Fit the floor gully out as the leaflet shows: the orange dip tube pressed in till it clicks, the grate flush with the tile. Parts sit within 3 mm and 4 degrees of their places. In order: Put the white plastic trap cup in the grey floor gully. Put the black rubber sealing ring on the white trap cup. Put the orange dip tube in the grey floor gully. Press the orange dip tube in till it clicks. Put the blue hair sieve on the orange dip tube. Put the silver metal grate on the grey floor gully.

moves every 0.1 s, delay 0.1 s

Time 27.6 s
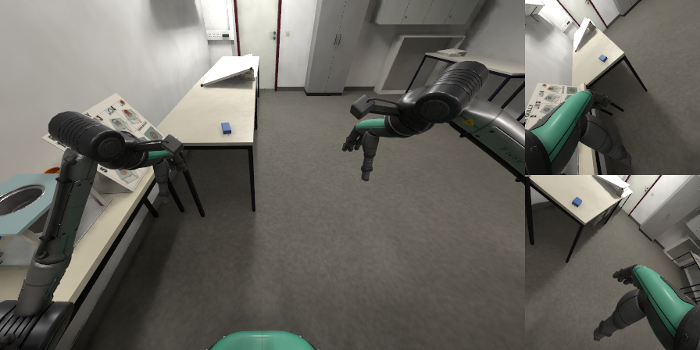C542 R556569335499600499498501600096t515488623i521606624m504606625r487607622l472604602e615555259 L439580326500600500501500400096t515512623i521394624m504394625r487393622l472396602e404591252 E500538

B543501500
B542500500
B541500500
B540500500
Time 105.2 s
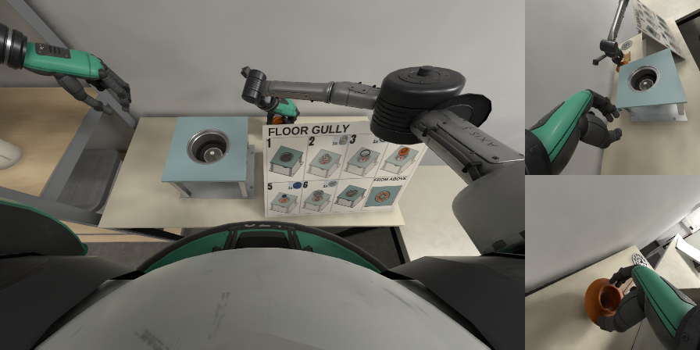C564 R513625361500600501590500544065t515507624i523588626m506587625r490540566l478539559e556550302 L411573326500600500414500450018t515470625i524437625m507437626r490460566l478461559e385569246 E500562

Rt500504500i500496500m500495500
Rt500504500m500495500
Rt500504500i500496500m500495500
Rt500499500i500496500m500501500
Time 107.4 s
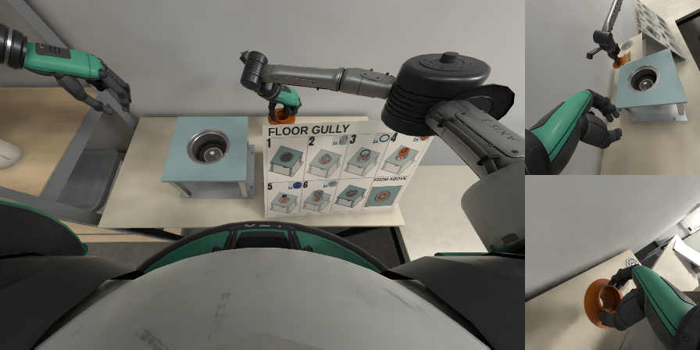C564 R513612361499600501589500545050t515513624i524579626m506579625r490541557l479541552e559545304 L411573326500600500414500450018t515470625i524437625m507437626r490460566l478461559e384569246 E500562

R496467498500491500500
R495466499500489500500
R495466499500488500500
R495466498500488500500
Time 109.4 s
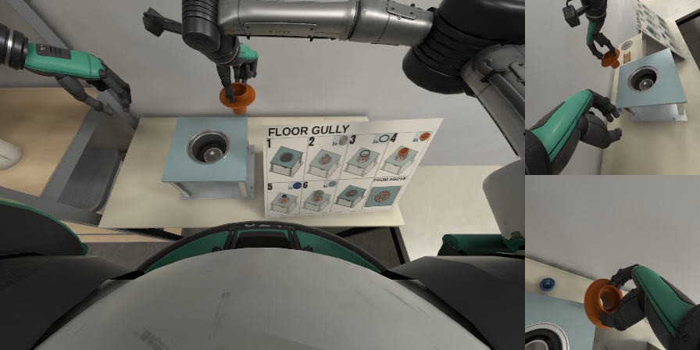C564 R478578346500600500524500597050t515513624i524579626m506579625r490542556l478542551e556527306 L411573326500600500414500450018t515470625i524437625m507437626r490460566l478461559e385569246 E500562

R480500473500492500500
R480501472500492500500
R480501472500493500500
R479502473500493500500
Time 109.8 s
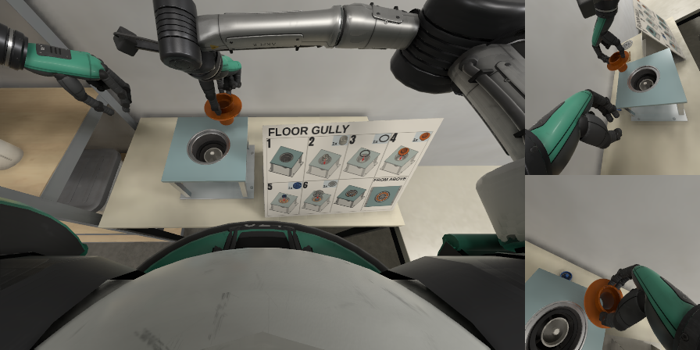C564 R470578335499600500513500599050t515513624i524579626m506579625r490542556l478542551e552527306 L411573326500600500414500450018t515470625i524437625m507437626r490460566l478461559e385569246 E500562

R479503473499493500500
R480504475499493500500
R484507477500494500500
R488514483500495500500
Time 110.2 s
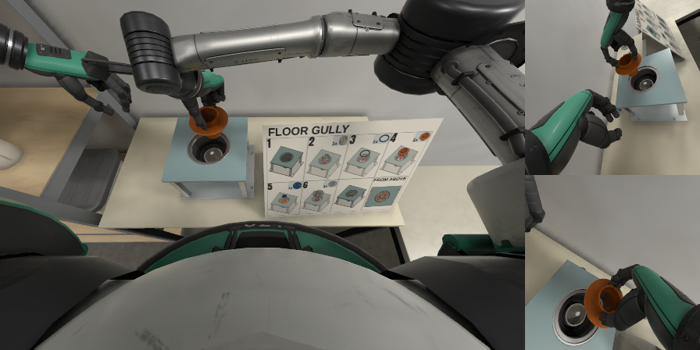C564 R461579325499600499503501600050t515513624i524579626m506579625r490542556l478542551e546527306 L411573326500600500414500450018t515470625i524437625m507437626r490460566l478461559e385569246 E500562

R492521489
R496525496e496515499
R499525499
R500521500
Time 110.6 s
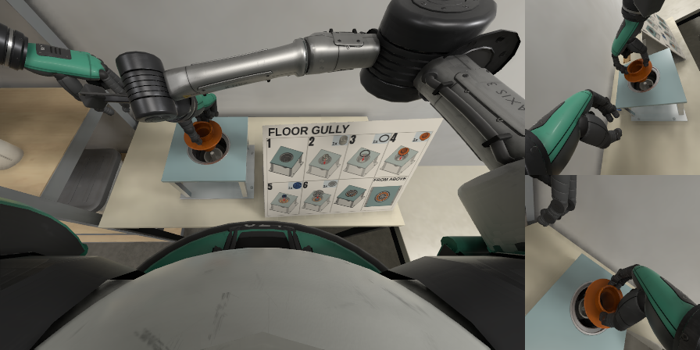C564 R458587320500600499499501600050t515513624i524579626m506579625r490542556l478542551e543531305 L411573326500600500414500450018t515470625i524437625m507437626r490460566l478461559e385569246 E500562

R500515500
R501508499
hold
hold
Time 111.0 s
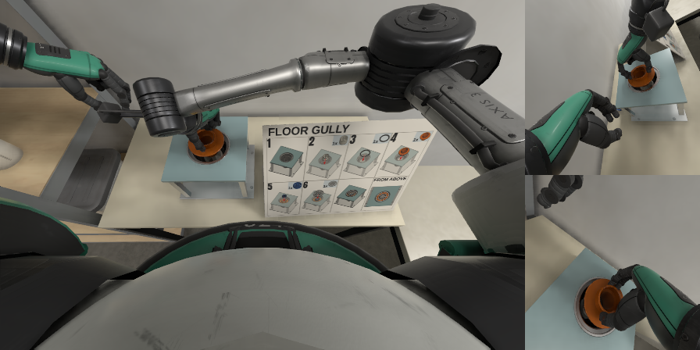C564 R458593320500600499499501600050t515513624i524579626m506579625r490542556l478542551e543534305 L411573326500600500414500450018t515470625i524437625m507437626r490460566l478461559e385569246 E500562

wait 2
R500501501
R500502501t502512499i499493499r500501499
R500504500
R500505499
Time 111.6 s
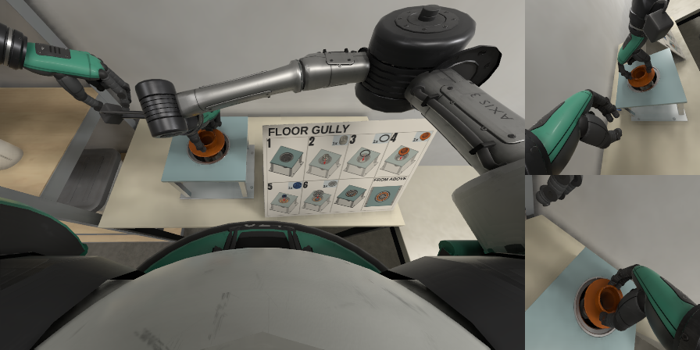C564 R458594320500600499499501600050t516513624i524579626m506579625r490542556l478542551e543534305 L411573326500600500414500450018t515470625i524437625m507437626r490460566l478461559e385569246 E500562

R500506500
R500506500
R500507500
R501507500
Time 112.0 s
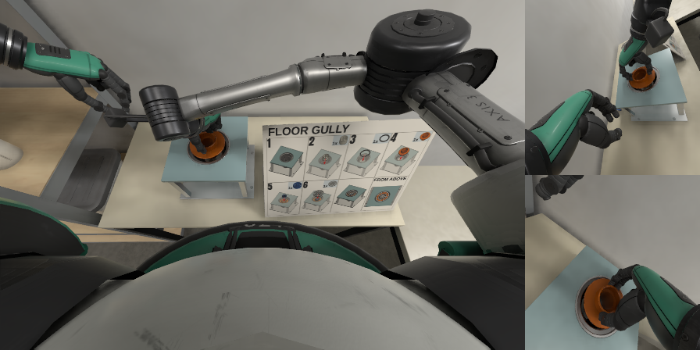C564 R458596320499600499499501600050t517513624i524578625m506579625r490543556l478542551e543535305 L411573326500600500414500450018t515470625i524437625m507437626r490460566l478461559e385569246 E500562

R501507500e501508499
R501506500e503510499
R500506500e501513498
R500507500t500512498i499494499e501512498
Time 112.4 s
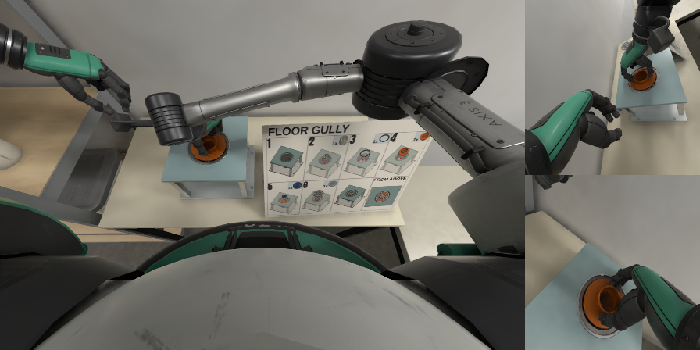C564 R458599320499600499499501600050t517513624i524578625m506579625r490543556l478542551e543538304 L411573326500600500414500450018t515470625i524437625m507437626r490460566l478461559e385569246 E500562

R500507500e501509498
R500507500
R500506500
R500506499
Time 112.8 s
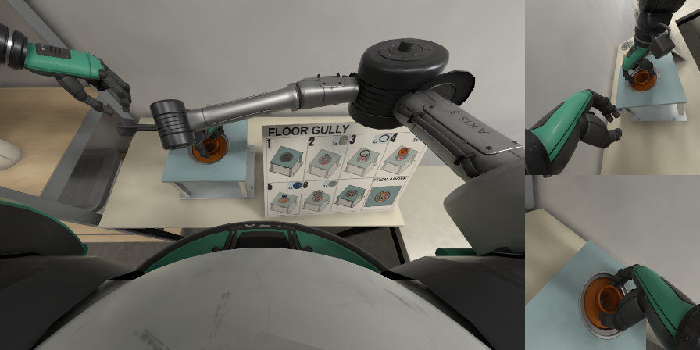C564 R458602320500600499499501600050t516513624i523578625m506579625r490543556l478542551e543542304 L411573326500600500414500450018t515470625i524437625m507437626r490460566l478461559e385569246 E500562

R500506499
R500505500
R500504500t499512499m501495499
hold
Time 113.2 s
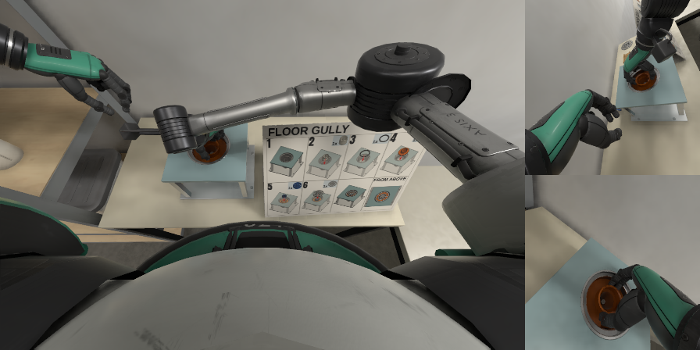C564 R458604320500600500499500600050t516513624i523578625m506579625r490543556l478542551e543543304 L411573326500600500414500450018t515470625i524437625m507437626r490460566l478461559e385569246 E500562

R501503501
hold
hold
R500503501
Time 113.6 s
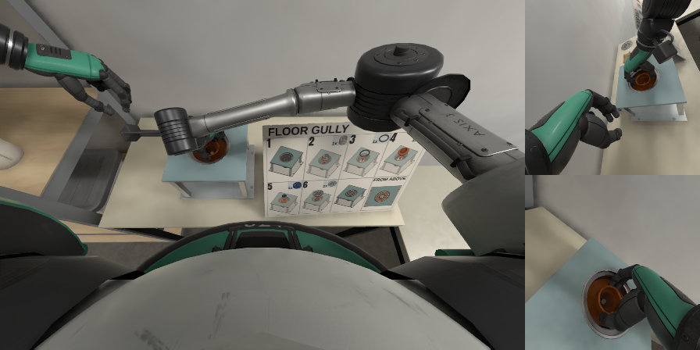C564 R458605320500600500499500600050t515513624i523578625m507578625r490543556l478542551e542543304 L411573326500600500414500450018t515470625i524437625m507437626r490460566l478461559e385569246 E500562

hold
R500505501
R501506501499499500500
R501507501e502507499 L500500501
R500508502e502511498
R500508502
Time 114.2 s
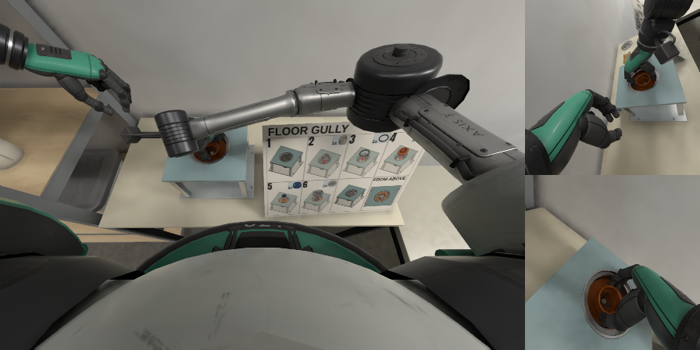C564 R458605320499600502498498600050t515513624i523578625m507578625r490543556l478542551e542544304 L411573326500600500414500450018t515470625i524437625m507437626r490460566l478461559e384569247 E500562

R500509502
Re502508498
R501510502
hold
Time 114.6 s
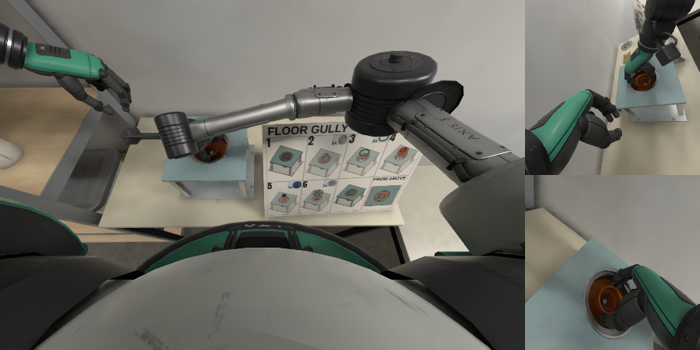C564 R457605320499600503498497600050t515513624i523578625m506578625r490543556l478542551e542546304 L411573326500600500414500450018t515470625i524437625m507437626r490460566l478461559e384569247 E500562

hold
hold
hold
R500509502495500500500
R500509503494500500500
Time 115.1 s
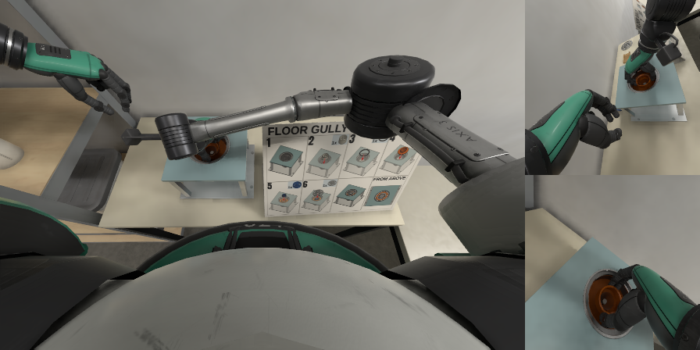C564 R457606320499600503498497600050t515513624i523578625m507578625r490543556l478542551e542546303 L411573326500600500414500450018t515470625i524437625m507437626r490460566l478461559e384569247 E500562

R500509503493500500500
R501510503493500499500
R501510503493500499500
R501511503
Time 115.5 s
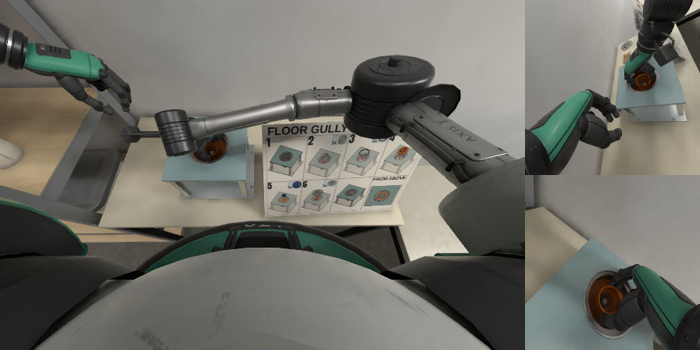C564 R457605320500600501499499600050t515513624i523578625m506577625r490543556l478542551e542546304 L411573326500600500414500450018t515470625i524437625m507437626r490460566l478461559e384569247 E500562

R501512503493500500500
R501513503
hold
R501514503
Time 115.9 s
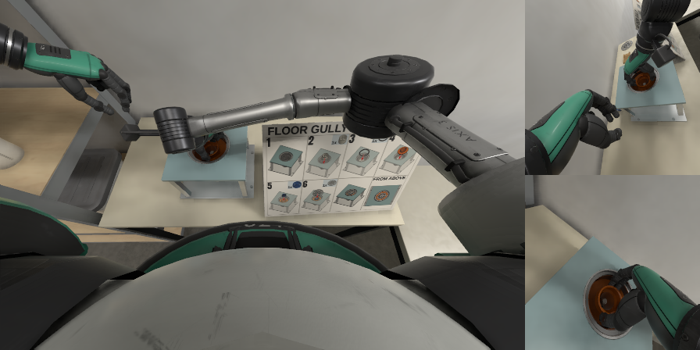C564 R457605321500600499499501600050t515513624i523578625m506577625r490543556l478542551e542546304 L411573326500600500414500450018t515470625i524437625m507437626r490460566l478461559e384569247 E500562

R501514503493500500500
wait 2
R501513503
R501511503494500500500
R501508503495500501500
R501505503496500501500e505506499
R501503502497500501500
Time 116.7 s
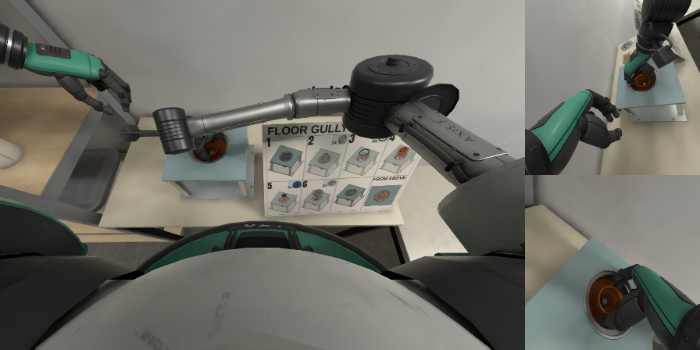C564 R457605320501600500499500600050t515513624i523578625m507577625r490543556l478542551e542546304 L411573326500600500414500450018t515470625i524437625m507437626r490460566l478461559e384569247 E500562

R501500502
R501497502498500501500
R500496502499500501500
R501496502
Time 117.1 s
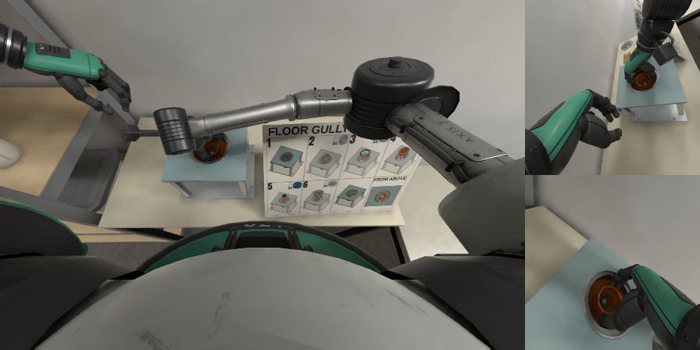C564 R458605320500600500499500600050t515512624i523578625m507577625r490543556l478542551e543547303 L411573326500600500414500450018t515470625i524437625m507437626r490460566l478461559e385569246 E500562

R501497501
R501497500500500500500
hold
hold
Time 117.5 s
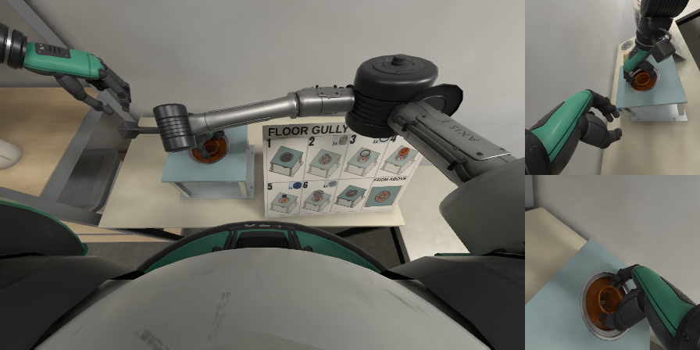C564 R458604320499600500499500600050t515512624i523578625m507579625r490543556l478542551e543546303 L411573326500600500414500450018t515470625i524437625m507437626r490460566l478461559e384569246 E500562

hold
Rt500507500i500498500m500497500
Rt501500500i500499500m500499500
Rt500499500i500501500m500501500
Rt500498500i500502500m500502500
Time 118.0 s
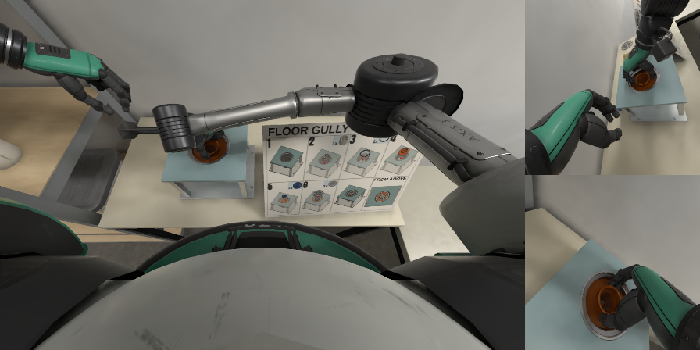C564 R458603320499600500499500600052t515512624i523578625m507579625r490543556l478542551e543546303 L411573326500600500414500450018t515470625i524437625m507437626r490460566l478461559e385569246 E500562

hold
hold
Ri500502500m500501500r500499502l500499502
Rt500501500r500499503l500499503
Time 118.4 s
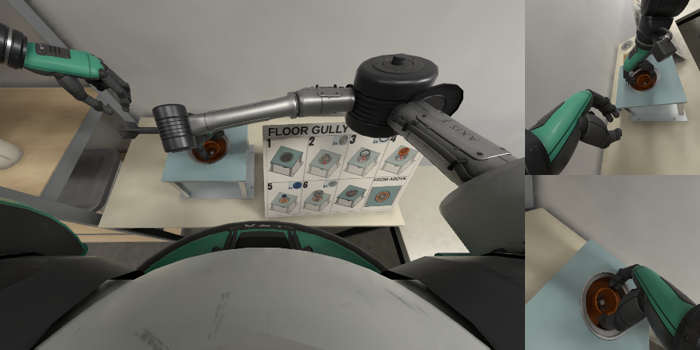C564 R458603320499600500499500600055t515510624i523580625m507581625r490543556l478542551e543546303 L411573326500600500414500450018t515470625i524437625m507437626r490460566l478461559e385569246 E500562

Rr500500505l501497504
Rr500500505l501499505
Rt500501500m499501500r500499503
Rr500500502l500500503
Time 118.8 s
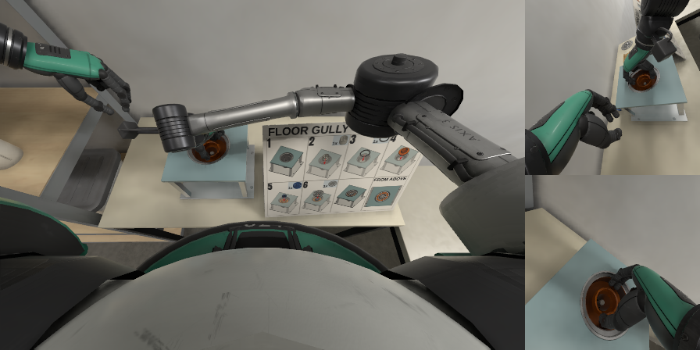C564 R458603320499600500499500600056t515511624i523582625m507581625r490542561l479539555e543546303 L411573326500600500414500450018t515470625i524437625m507437626r490460566l478461559e385569246 E500562

R500499499r500500502
R500497499r500500502l500500502
R500495499r500500502
R500494500
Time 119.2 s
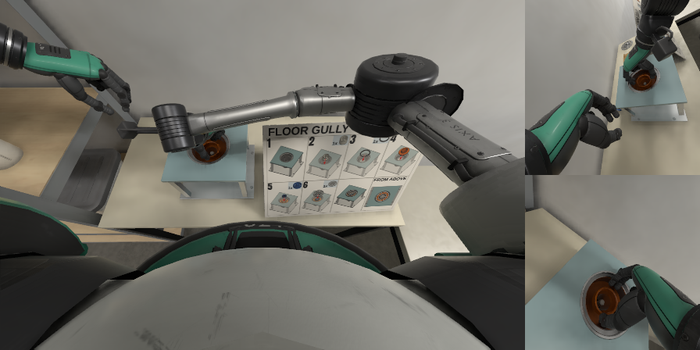C564 R458603320499600500499500600056t515511624i523582625m506582625r490541564l478539559e543546303 L411573326500600500414500450018t515470625i524437625m507437626r490460566l478461559e385569246 E500562

R500494501r500499501
R500494501r500499501
R500495500
R500496500
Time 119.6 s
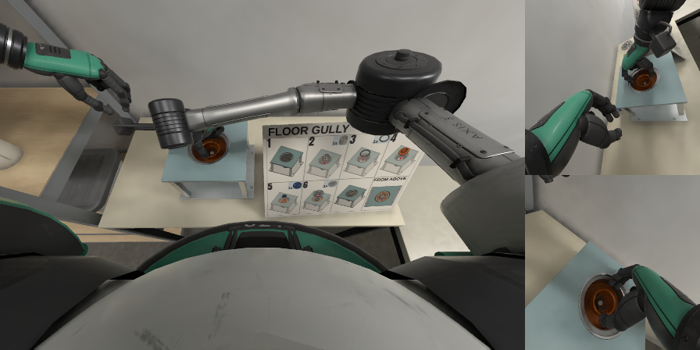C564 R458600320499600500499500600056t515511624i523582625m506582625r490540565l478539559e543545303 L411573326500600500414500450018t515470625i524437625m507437626r490460566l478461559e385569246 E500562

Rr500500501
hold
hold
R501501500t500506500i500495500m500494500
R501502500t500510500m500490500
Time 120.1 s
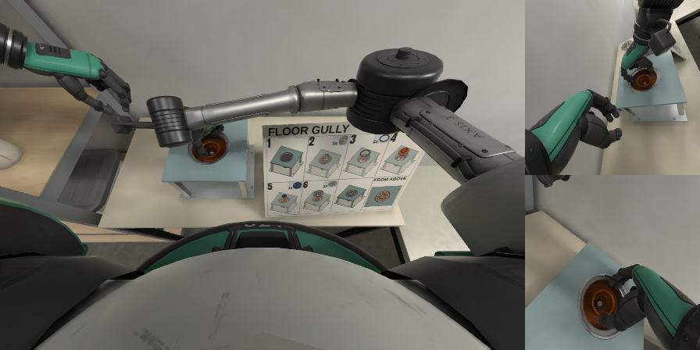C564 R458600320499600500499500600055t515511624i523581625m506582625r490540566l478539559e543544303 L411573326500600500414500450018t515470625i524437625m507437626r490460566l478461559e385569246 E500562

R501503499t500505500i500495500m500495500
R501504499t500504500i500495500m500495500
R501504499t500503500i500495500
R500503499t500502500i500499500m500498500
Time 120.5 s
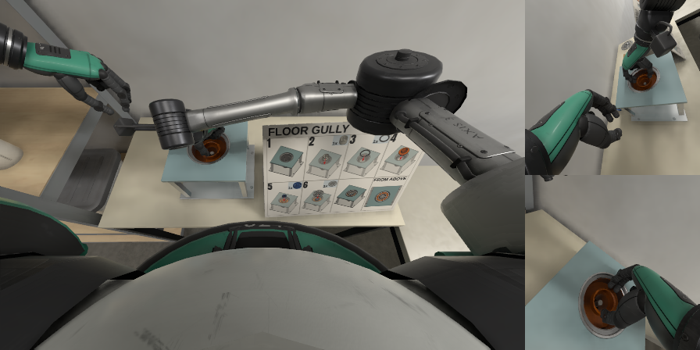C564 R458601320499600500499500600040t515519624i523575625m506574625r490540566l478539559e543545303 L411573326500600500414500450018t515470625i524437625m507437626r490460566l478461559e385569246 E500562

R500502499t500507499i500498500m500496499r500500498l501500498
R500502500t500501500i501500500m500499500r500500499l501500500
Rt500504499i500497499m500497499l501500500
Rt500498500i500499500m500501500r500500501
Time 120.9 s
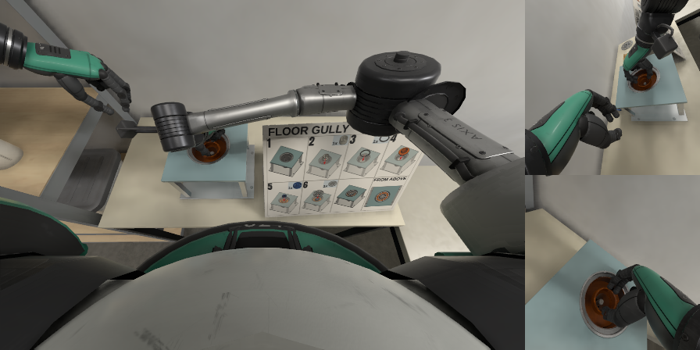C564 R458602320499600500499500600033t515523624i524573625m506571625r490540565l479539559e543545303 L411573326500600500414500450018t515470625i524437625m507437626r490460566l478461559e385569246 E500562

Rl500500501
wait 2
R500501500
hold
R500502500
R500503499
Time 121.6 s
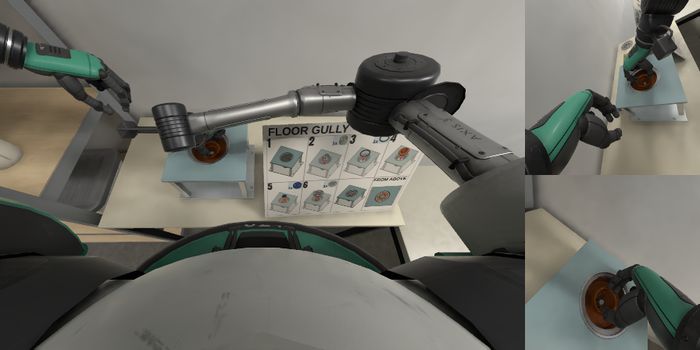C564 R458603320499600500499500600035t515522624i524572625m506571625r490540566l479539560e543545303 L411573326500600500414500450018t515470625i524437625m507437626r490460566l478461559e385569246 E500562

R500503499
R500502499
R500502500
hold
R500502500
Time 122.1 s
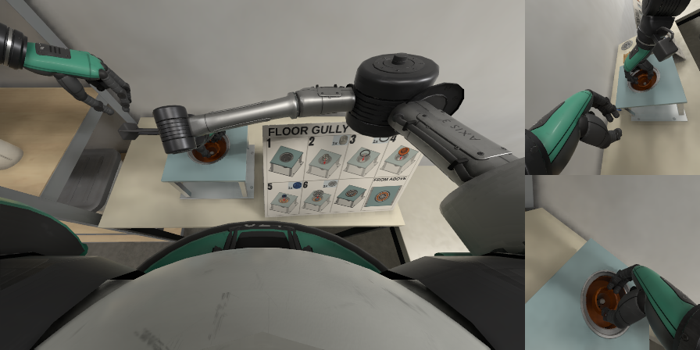C564 R458604320499600500499500600035t515521624i524572625m506571625r490540566l479539560e543546303 L411573326500600500414500450018t515470625i524437625m507437626r490460566l478461559e384569246 E500562

Ri500501500
R500502500
Rt500501501
Ri500501501m500501501
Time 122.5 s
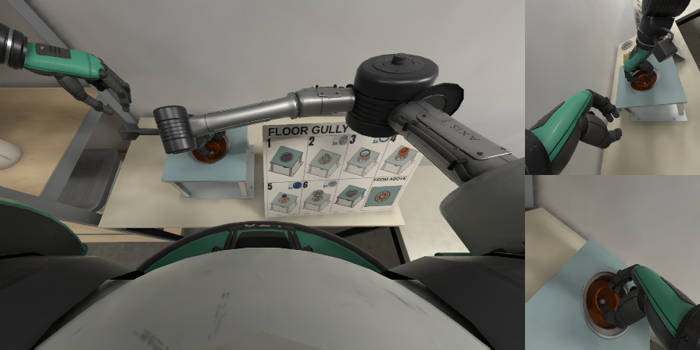C564 R458604320499600500499500600035t515521624i524572625m506571625r490540566l479539560e543546303 L411573326500600500414500450018t515470625i524437625m507437626r490460566l478461559e385569246 E500562

hold
R500502500499499500500
R500504500m501501500
R500505500498500500500
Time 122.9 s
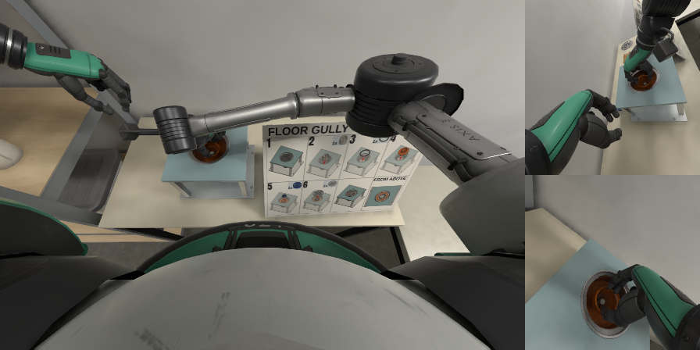C564 R458604320499600500499500600035t515521625i523571626m506572625r490540566l479539560e543546303 L411573326500600500414500450018t515470625i524437625m507437626r490460566l478461559e384569246 E500562

R500506500t500501499i501502500
R500507500
R500508500497500499500
R500508501m500501501
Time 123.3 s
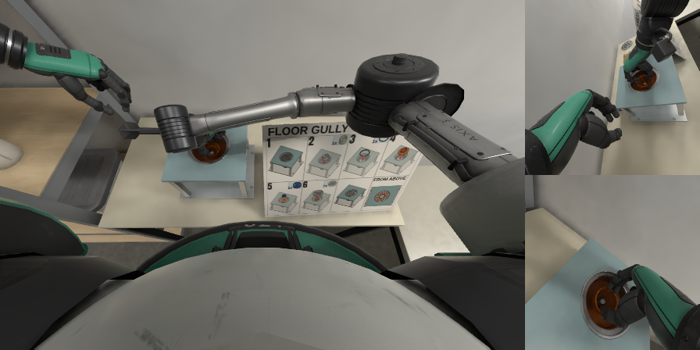C564 R458604320499600500499500600035t515521625i523571625m507572625r490540566l479539560e543546303 L411573326500600500414500450018t515470625i524437625m507437626r490460566l478461559e384569246 E500562

R500509500i501503501
R500510500497499500500t501502499
Rt501502500m500502502
R500511499i501504502m499503502
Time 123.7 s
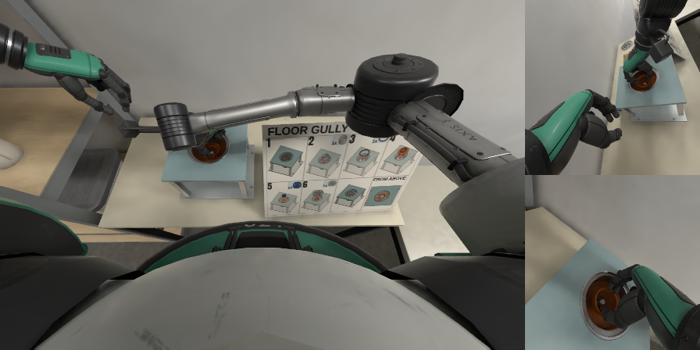C564 R458604320499600498499502600034t515521624i523570625m507571625r490540566l479539560e543546303 L411573326500600500414500450018t515470625i524437625m507437626r490460566l478461559e384569247 E500562

R500511499497500499500i501505502
Ri502506502
Rt500499500m500504501
Ri502507501m500504502
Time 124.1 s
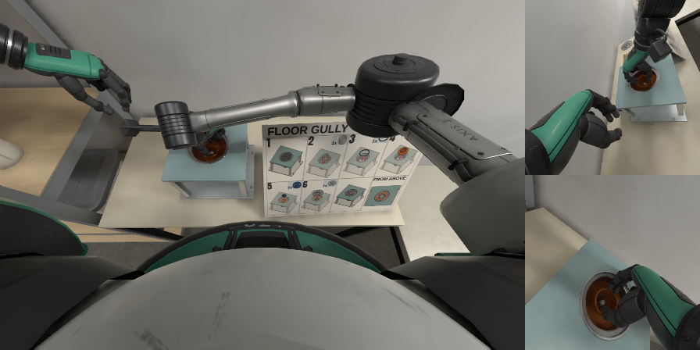C564 R457604321498600498499502600032t516523624i523570625m506571625r490540566l479539560e543546304 L411573326500600500414500450018t515470625i524437625m507437626r490460566l478461559e384569247 E500562

Rm500505502
Ri502507501
R500512499i503508501
R500513499m500505502
hold
R500514499i503508502
hold
R500515499m500505503
Ri502508502
hold
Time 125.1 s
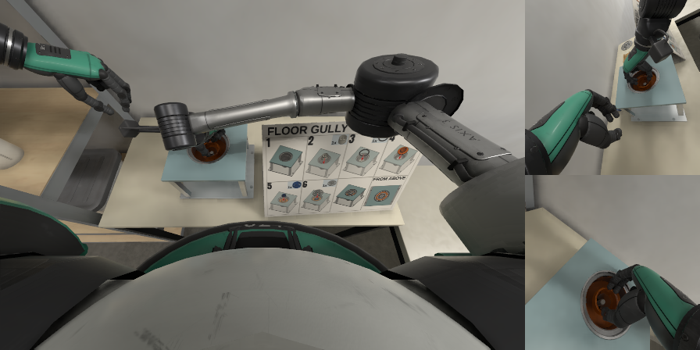C564 R457604321498600499499501600034t515522624i524571625m506572625r490540566l479539560e543546304 L411573326500600500414500450018t515470625i524437625m507437626r490460566l478461559e384569247 E500562

hold
R500513499m500506502
R500510499497499499500i502509501
R500506499498499499500
R500502500500500499500
R500498501i502507501
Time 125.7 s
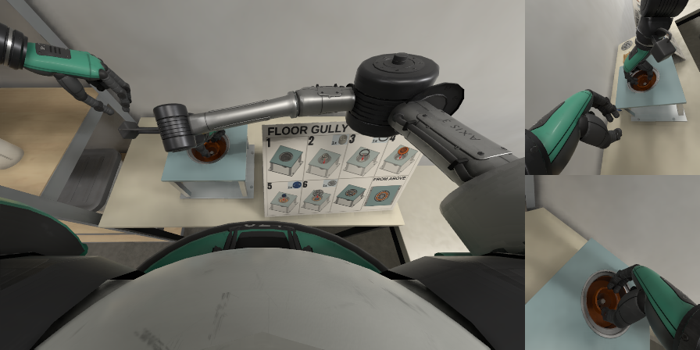C564 R458604320499600499498501600036t515522624i524573626m506573625r490540566l479539560e543546303 L411573326500600500414500450018t515470625i524437625m507437626r490460566l478461559e384569247 E500562

R501493501500500500500i499497500m501504502
R501490500i498493499m501502501e502499500
R500489499m500496499
R500490499i499496499
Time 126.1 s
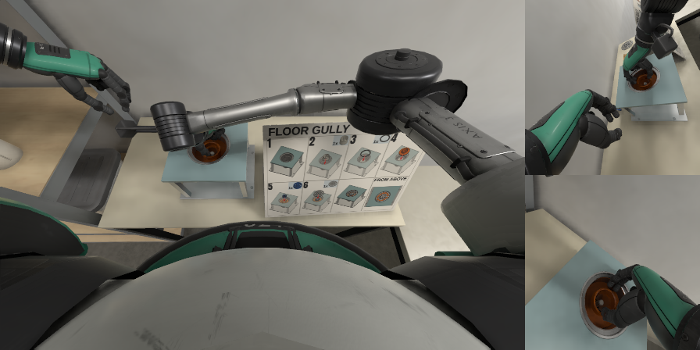C564 R458601319500600500499500600040t515522624i524576626m507577627r490540566l479539560e543545303 L411573326500600500414500450018t515470625i524437625m507437626r490460566l478461559e385569246 E500562

R500490500m499496498
R500493501m500498499
R500496501
R500498500
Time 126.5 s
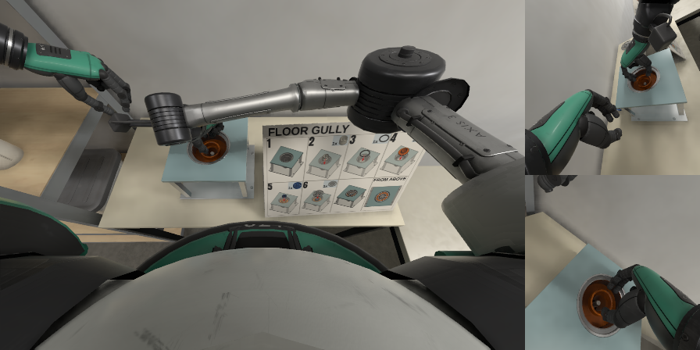C564 R458598320499600500499500600036t515521624i523572625m506572625r490540566l479539560e544544304 L411573326500600500414500450018t515470625i524437625m507437626r490460566l478461559e385569246 E500562

hold
hold
hold
Rt500499501i500502501m500499500
Rt500492502i499510502m499492496
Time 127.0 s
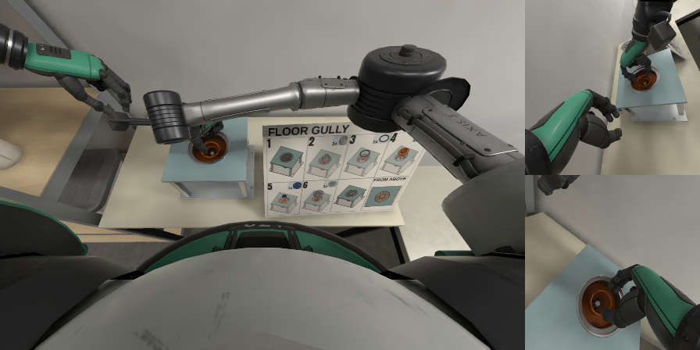C564 R458597320499600500499500600035t515521624i523572625m506572625r490540566l479539560e543543304 L411573326500600500414500450018t515470625i524437625m507437626r490460566l478461559e385569246 E500562

Rt499480502i496520502m499476477
Rt500476500i496527499m499475462
Rt500476497i493523496m498483461
Rt501484497i497514497m500493472
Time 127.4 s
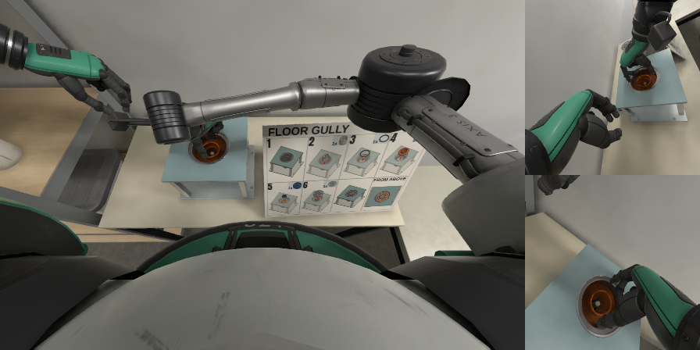C564 R458598320499600500499500600056t515500626i521596627m505547595r490540566l479539560e543543304 L411573326500600500414500450018t515470625i524437625m507437626r490460566l478461559e385569246 E500562

Ri498505498
Rt500496499i498503499m501499494
hold
Rt500502500i498492501
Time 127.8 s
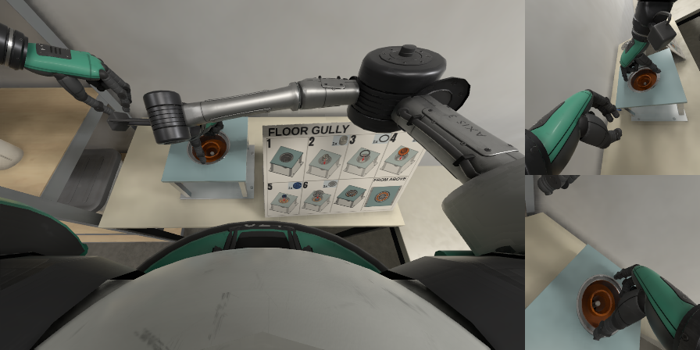C564 R458598320499600500499500600071t515488623i517606624m506543575r490540566l479539560e543543303 L411573326500600500414500450018t515470625i524437625m507437626r490460566l478461559e385569246 E500562

Rt500508502i499486502
Rt500514501i500487501
Rt500514501i500488500
R500501500i500489500
